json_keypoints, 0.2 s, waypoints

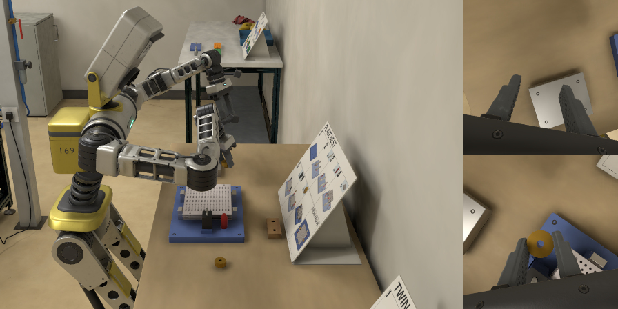R 409 63 119, 28 30 -91, 73 -68 0, 31. L 415 318 200, 30 -17 -94, -48 -88 1, 50. Base. Camera 393 -1592 869, 2 92 -40, 100 -2 1
{"right": {"points": [375.4, 26.6, 228.2, 390.9, 80.2, 118.9, 428.0, 45.7, 119.0]}, "left": {"points": [379.3, 337.8, 313.3, 397.9, 287.0, 200.6, 431.6, 348.1, 200.2]}, "base": [0.0, 0.0, 0.000]}

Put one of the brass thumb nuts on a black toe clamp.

{"right": {"points": [337.1, 9.3, 233.9, 362.8, 52.4, 124.5, 377.6, 39.0, 124.4]}, "left": {"points": [379.4, 337.5, 313.2, 398.0, 286.8, 200.5, 431.6, 348.0, 200.2]}}
